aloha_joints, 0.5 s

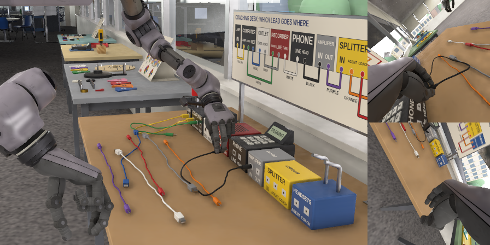R joints 6 11 100 37 -78 -78, 498 -275 928, 32 -18 -93, 29 95 -8, 29, tips 15 25 124, 22 69 125, 5 69 126, -11 40 67, -27 38 59. L joints -35 40 110 67 -26 -47, 312 359 870, 22 -8 -97, -79 57 -23, 6, tips 15 -35 124, 21 -57 125, 5 -57 125, -12 -43 55, -28 -40 51. Torso joints 603. Base. Camera 1070 -682 1291, -63 73 -26, 76 65 0
[-0.610, 0.698, 1.922, 1.174, -0.461, -0.823, 0.07, 0.015, -0.035, 0.124, 0.021, -0.057, 0.125, 0.005, -0.057, 0.125, -0.012, -0.043, 0.055, -0.028, -0.040, 0.051, 0.101, 0.199, 1.750, 0.643, -1.355, -1.360, 0.30, 0.015, 0.025, 0.124, 0.022, 0.069, 0.125, 0.005, 0.069, 0.126, -0.011, 0.040, 0.067, -0.027, 0.038, 0.059, 0.603, 0.000, 0.000, 0.000]

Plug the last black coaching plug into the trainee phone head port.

[-0.505, 0.683, 1.765, 1.344, -0.500, -1.046, 0.00, 0.018, -0.058, 0.115, 0.020, -0.046, 0.121, 0.005, -0.046, 0.119, -0.012, -0.043, 0.055, -0.027, -0.039, 0.051, 0.101, 0.199, 1.750, 0.644, -1.355, -1.360, 0.30, 0.015, 0.024, 0.124, 0.022, 0.069, 0.125, 0.005, 0.069, 0.125, -0.011, 0.040, 0.067, -0.027, 0.038, 0.059, 0.603, 0.000, 0.000, 0.000]
